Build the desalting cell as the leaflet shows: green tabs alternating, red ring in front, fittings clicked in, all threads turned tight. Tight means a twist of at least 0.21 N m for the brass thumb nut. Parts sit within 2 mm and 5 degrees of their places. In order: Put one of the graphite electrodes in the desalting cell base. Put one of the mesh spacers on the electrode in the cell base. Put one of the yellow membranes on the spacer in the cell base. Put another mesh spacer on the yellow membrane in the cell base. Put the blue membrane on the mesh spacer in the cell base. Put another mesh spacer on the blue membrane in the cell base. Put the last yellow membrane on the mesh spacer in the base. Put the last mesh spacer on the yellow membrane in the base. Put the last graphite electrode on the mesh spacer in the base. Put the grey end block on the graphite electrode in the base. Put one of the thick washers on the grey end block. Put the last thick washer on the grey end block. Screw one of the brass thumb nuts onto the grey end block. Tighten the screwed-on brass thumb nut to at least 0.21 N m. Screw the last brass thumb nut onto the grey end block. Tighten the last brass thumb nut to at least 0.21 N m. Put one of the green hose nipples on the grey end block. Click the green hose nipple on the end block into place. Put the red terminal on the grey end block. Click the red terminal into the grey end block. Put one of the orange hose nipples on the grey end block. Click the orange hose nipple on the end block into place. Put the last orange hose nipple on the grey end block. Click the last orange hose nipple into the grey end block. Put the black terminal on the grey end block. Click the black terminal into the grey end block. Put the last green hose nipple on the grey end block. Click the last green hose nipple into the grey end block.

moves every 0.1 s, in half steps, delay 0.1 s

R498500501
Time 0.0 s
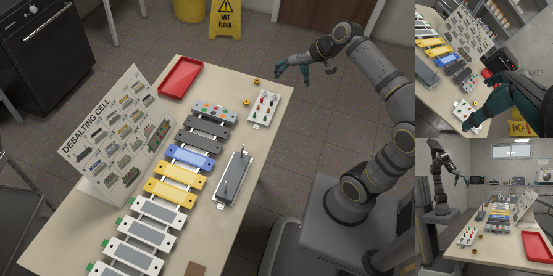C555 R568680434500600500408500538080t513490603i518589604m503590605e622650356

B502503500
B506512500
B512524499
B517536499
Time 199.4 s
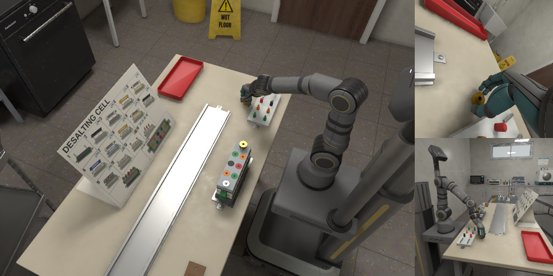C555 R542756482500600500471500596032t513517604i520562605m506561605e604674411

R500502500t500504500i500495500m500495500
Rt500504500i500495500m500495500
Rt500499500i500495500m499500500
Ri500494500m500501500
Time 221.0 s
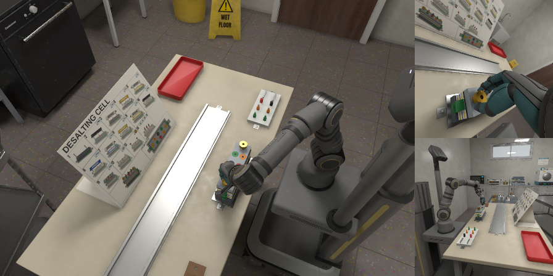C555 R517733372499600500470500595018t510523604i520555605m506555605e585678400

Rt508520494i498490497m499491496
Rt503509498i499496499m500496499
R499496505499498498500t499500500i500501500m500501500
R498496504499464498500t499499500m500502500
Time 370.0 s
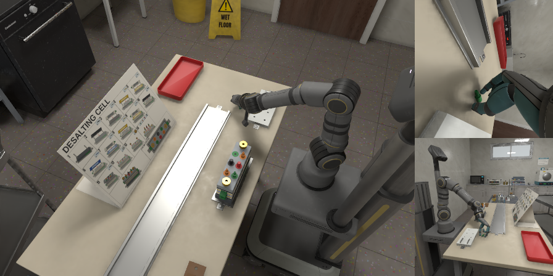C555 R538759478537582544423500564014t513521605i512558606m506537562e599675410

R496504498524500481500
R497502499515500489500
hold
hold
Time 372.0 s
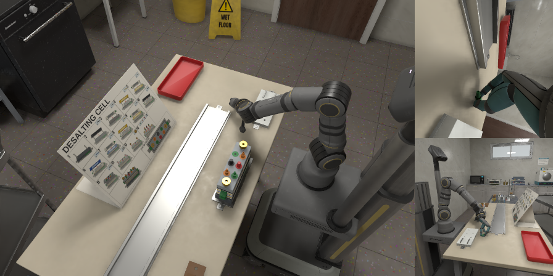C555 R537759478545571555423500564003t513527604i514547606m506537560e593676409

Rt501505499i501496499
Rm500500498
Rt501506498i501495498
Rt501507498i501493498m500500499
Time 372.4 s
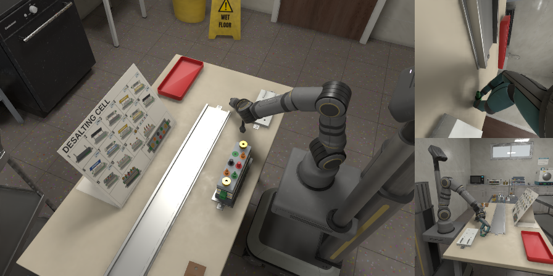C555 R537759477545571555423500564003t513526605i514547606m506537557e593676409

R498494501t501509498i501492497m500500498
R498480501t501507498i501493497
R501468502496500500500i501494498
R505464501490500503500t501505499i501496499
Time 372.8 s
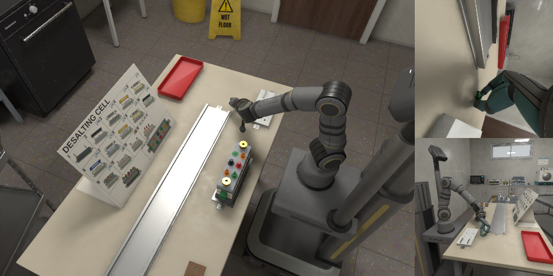C555 R537758477545571554423500564003t513526604i514547606m506537555e594675409

R507470500484498505500m500500501
R509478499479498508500
R510486501476498510500
R510490501477498511500
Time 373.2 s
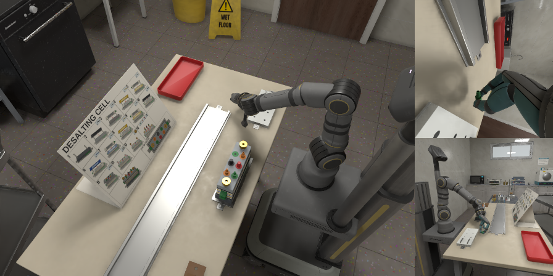C555 R538753477543575550422502563003t513527604i514548606m506537555e601674410

R510490501477496511500
R509492499476496510500
R510492501474496511500
R510494501474498511500
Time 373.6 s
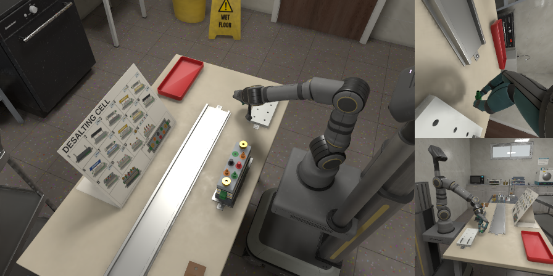C555 R540751477536585538421507561003t513527604i514548606m506537556e607674411

R510492501475498512500
R510492501477496511500
R510492501477496511500
R510494501477496511500
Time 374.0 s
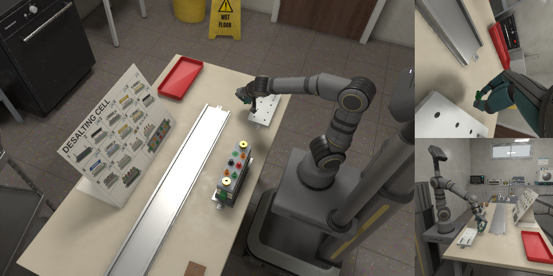C555 R541751476531591527420510559003t513527604i514548606m506537556e611674412

R510494501477496511500
R510494501475496512500e526504520
R510494501475496512500
R509496499475496512500
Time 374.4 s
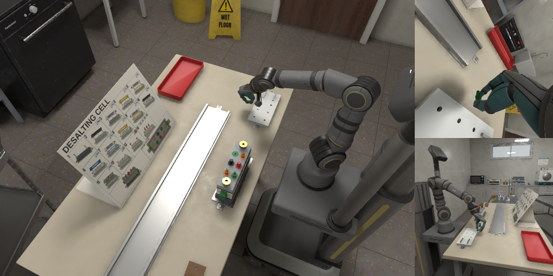C555 R543749476523597513417512554003t513527604i514548606m506537556e615675414

R511496498477496511500
R512496500477496511500
R510496501477496511500
R510498501477496511500
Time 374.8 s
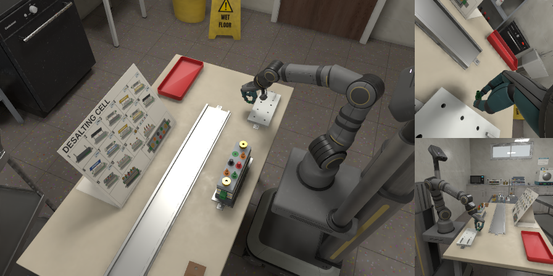C555 R545749475515599499415514550003t513527604i514548606m506537556e620676418

R510500501478496513500
R510500501476496514500
R510500501476496514500
R510502501478496513500
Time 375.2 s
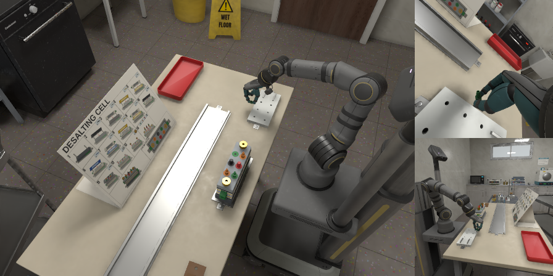C555 R546748475508599486413514546003t513527604i514548606m506537556e624678423

R511502498478496513500
R510502501478498513500
R509502499478498513500
R510502501478496513500
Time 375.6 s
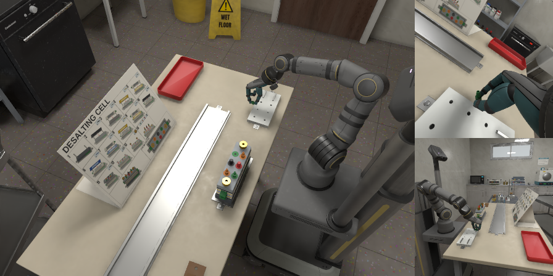C555 R548749474500596472410513543003t513527604i514548606m506537556e630682429

R509504499478496513500
R510504501477496516500
R509504499477496516500
R511502498479496515500
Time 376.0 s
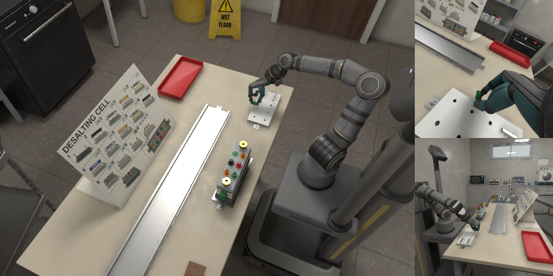C555 R549749474494592461409511540003t513527604i514548606m506537556e634687434

R509502499479498515500
R510504501479498515500
R510504501479498515500
R512504500479496515500
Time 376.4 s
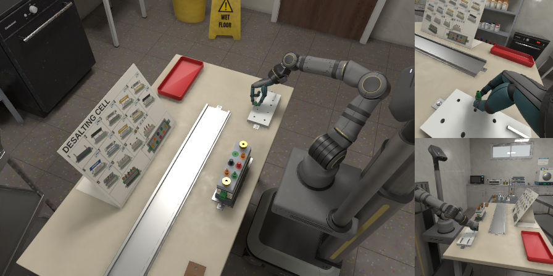C555 R551749473486584448407507536003t513527604i514548606m506537556e639693439

R509504499479496515500
R509504499479498515500
R506508499482498513500
R504512500488498507500
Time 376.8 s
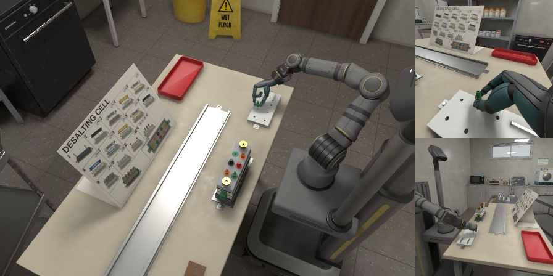C555 R553750473481576438406504534003t513527604i514548606m506537556e643699443

R502512499493498504500
R500506500497500502500
hold
hold
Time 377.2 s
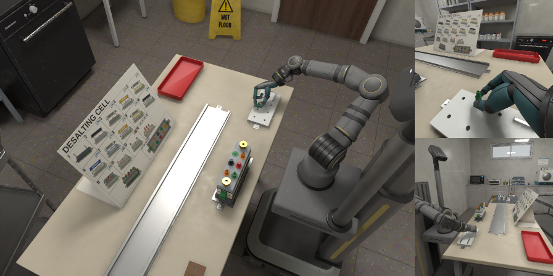C555 R553751472478570433406501533003t513527604i514548606m506537556e645702445

R498500501
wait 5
R501502502501500506500
R501504502502500511500
R502506503
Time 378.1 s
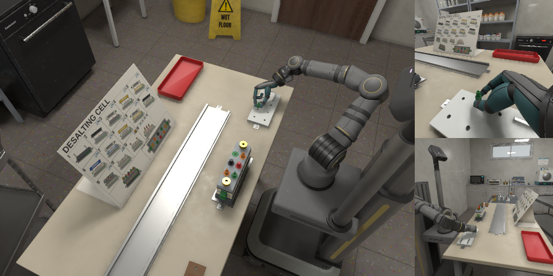C555 R553751473477570433406500533003t513527604i514548606m506537556e645703445

R501506502501500506500
R500506500
R499506498
R497506499
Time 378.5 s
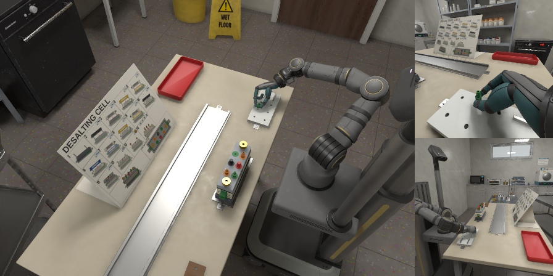C555 R554752473473570433406496533003t513527604i514548606m506537556e647705445

hold
hold
hold
R500500500
hold
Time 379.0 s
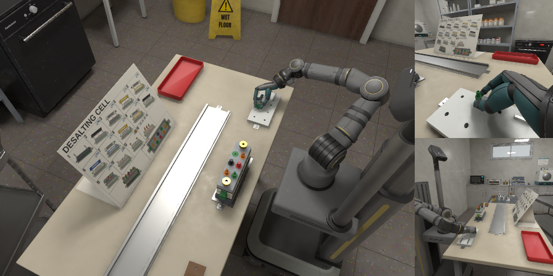C555 R554753473473570433406496533003t513527604i514548606m506537556e647705445

R501502502
R499502503
R498504501
hold
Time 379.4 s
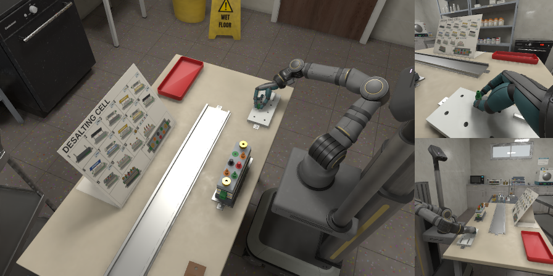C555 R554754473473570433406496533003t513527604i514548606m506537556e647705445

hold
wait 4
R498504501
R498506501
hold
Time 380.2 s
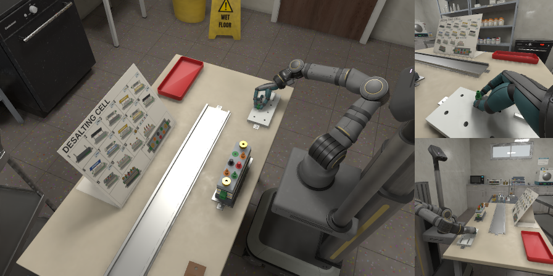C555 R554754473473570433406496533003t513527604i514548606m506537556e647706446

R499504498
hold
hold
hold
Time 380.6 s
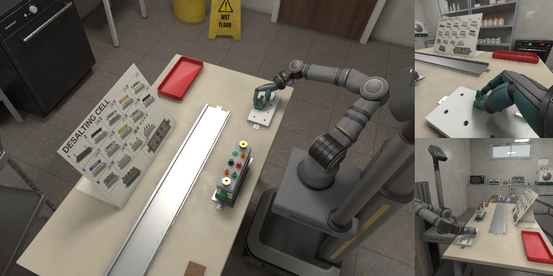C555 R554755473473570433406495533003t513527604i514548606m506537556e647706446

R498500501t500502499i500497499
Rt499500500i500499500
Rt500499500i500501500
Rt500498500i500502500
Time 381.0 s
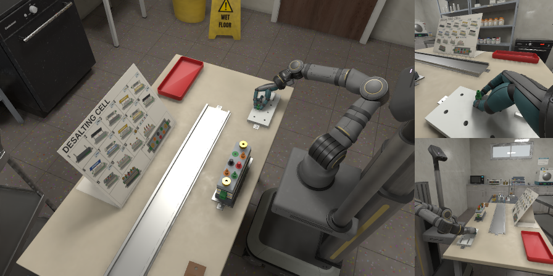C555 R554755473473570433406496533004t513526604i514549606m506537556e647706446

Rt500497500i500502500
Rt500497500i500503500
Rt499492500i499508499m500500502
Rt499492500m500499504
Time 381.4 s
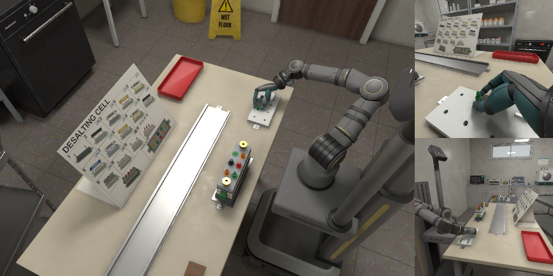C555 R554755473473570433406496533007t514524604i514551606m506537556e647706446

Rt499492500m500500504
Ri500502500m500500504
Rt499496500
Rt498497500
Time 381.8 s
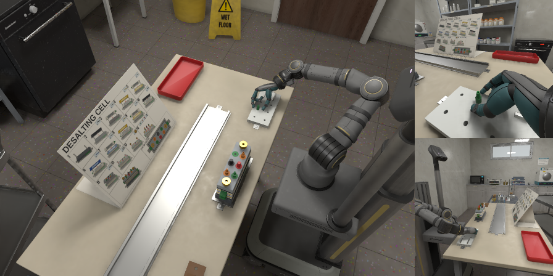C555 R554755473473570433406496533017t514517604i513558605m506537560e647706446

Rt498498500
Rt498499500m500500501
Rt498500500
hold
R500494504t498501500
R504482511
R504466514502500499500t498502500
R503452512t500503500
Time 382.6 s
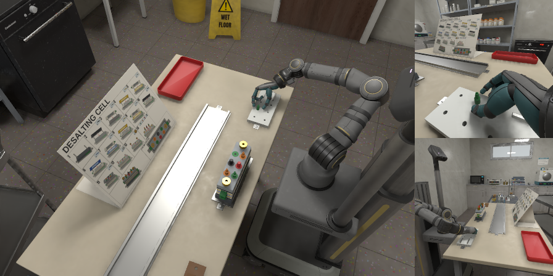C555 R554753474473570433406496533018t512517604i513558605m506537562e647706446

R500452504509502492500t501504500
R498464497520506486500
R497478490530510480500
R496490489535512477500
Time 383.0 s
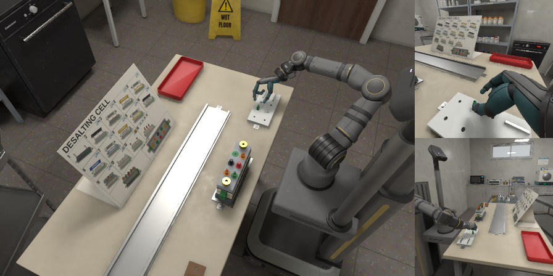C555 R555746475476576439406498535014t512520604i513558605m506537562e645701442

R496496489539512475500
R496498489539512475500
R495498487540514477500
R495498487541514478500e476456428
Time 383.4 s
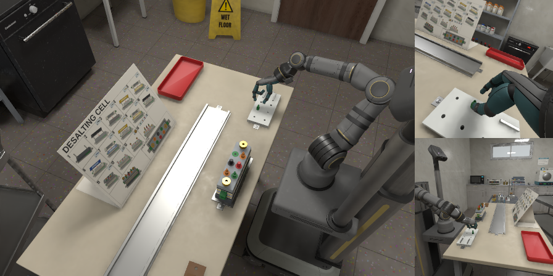C555 R554745473484590460409502542014t512521604i513558605m506537562e642690431

R495500487541514478500e476462428
R494500490541514478500e475468429
R494502490539514479500
R494502490537512483500
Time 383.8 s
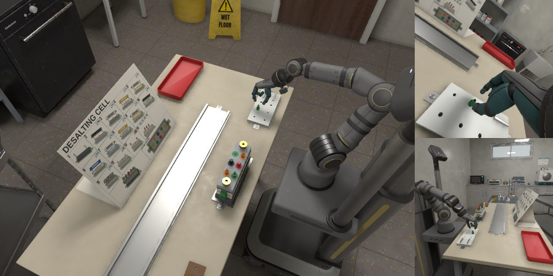C555 R554746472494599485414502551014t512521604i513558605m506537562e638683419

R496502493528508488500
R498500497
R499500498
hold
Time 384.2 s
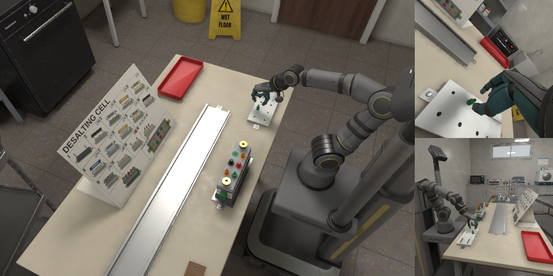C555 R554746471500600500416500555014t512521604i513558605m506537562e635680410

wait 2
Rt500499501i500501501
Rt500493502i500509502m499501510
Rt500482501i501518501m498509527
Rt500474499i504525499m497535540
Rt501475497i507522497m500550532
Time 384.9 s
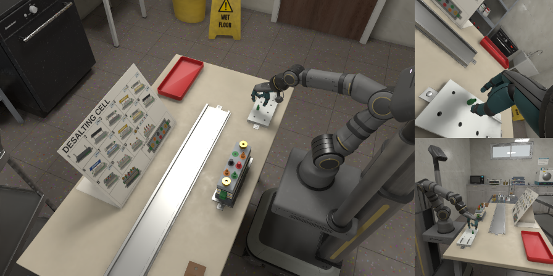C555 R554746471500600500416500555025t512514606i513567607m505537573e635680410

Rm501540516
Rm502524502
Ri501504499m501510500
Rt500499500
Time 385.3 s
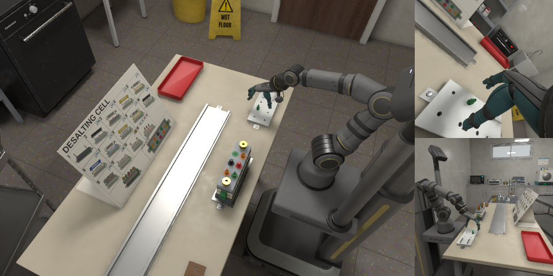C555 R554746471500600500416500555080t513490603i520585606m505584605e635680410

hold
Rt500504501i500499500m501499500
R498502501t500512502i500493501m501493500
R499504503t500512501i500488500m500488499
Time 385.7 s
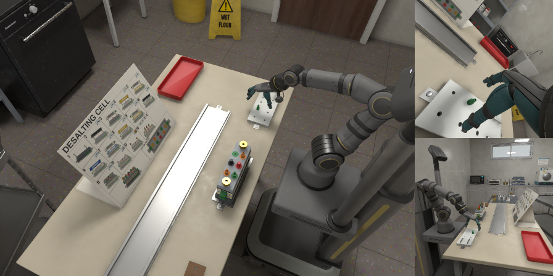C555 R554746471500600500416500555080t513490603i520588605m505589606e635680410

R499508503t500513500m500489499
R498512501t500510500m500488500
R498514501t500511500i500494499m500488500
R498516501t500514500i500489500m500488500
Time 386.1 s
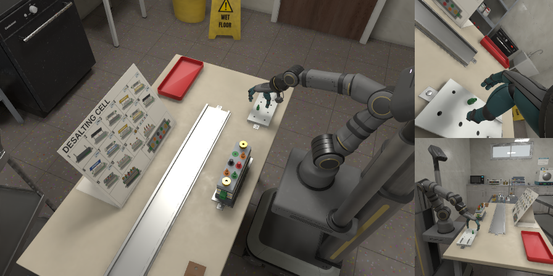C555 R554747471500600500416500555058t513505605i520575605m505576605e634680410

R500516500t500513500i500487500m500488500
R500516500t500511500i500488500m500488500
R498514501t500500499i500497500m500498500
R498514501t501512497i500494499m500494498
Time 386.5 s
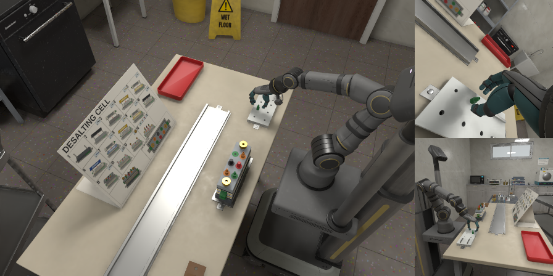C555 R554749471500600500416500555033t513518605i520564605m505563605e634680410

R498514501t500501500i500498500m500497500
R498514501t499502500i500496500
R498512501t499498501i500497501m500498501
R498510501t501512497i500494499m500495498
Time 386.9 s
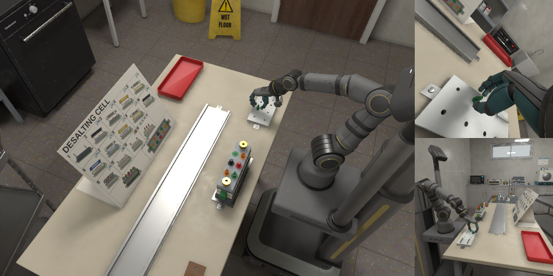C555 R554752471500600500416500555021t513523604i520558605m505557605e633679411

R498508501t500499500i501500500m500499500
R501506502t500498501i501500500
R501504502i500501501
R500504500
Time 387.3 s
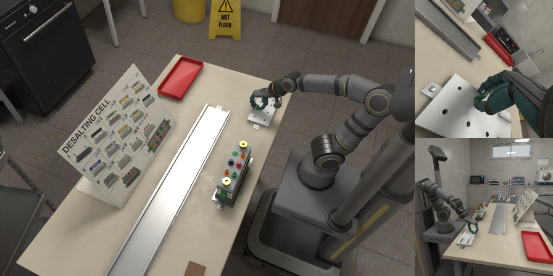C555 R554754471500600500416500555017t513525604i520556605m505555605e632679411

R498502501
hold
hold
Rt500506500i500495500m500497501
Rt500507500i500494500m500496501
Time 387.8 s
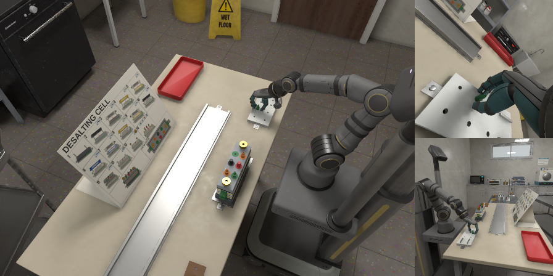C555 R554754471500600500416500555020t513523605i520555606m505555605e632679411

Ri500493500m500495500
Rt500502499i500498499m500498499
Rt500506498i500496498m500496498
Rt501508497i499496498m500496498
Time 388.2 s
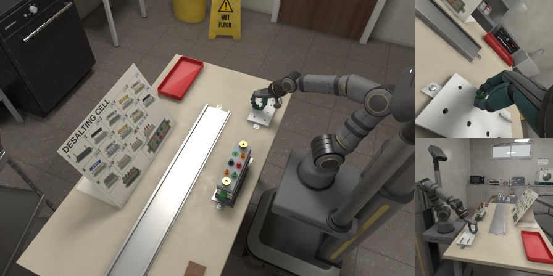C555 R554754471500600500416500555009t513528605i520549606m505551605e632679411

Rt500506498i499497499m500497499
Rt501506498
Rm500497499
hold
